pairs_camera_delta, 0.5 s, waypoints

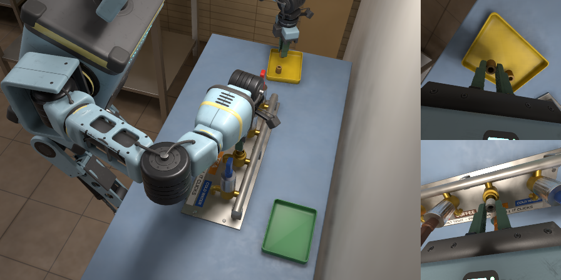R 83 6 1165, 0 63 77, -32 73 -60, 19. L 262 -321 1531, 0 64 77, 22 75 -62, 19. Base. Camera 1033, 0 -63 -77

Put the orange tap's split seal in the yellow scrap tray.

R: position x=+0 y=+7 z=+9 grip=-10 | L: position x=+0 y=+8 z=+8 grip=-10
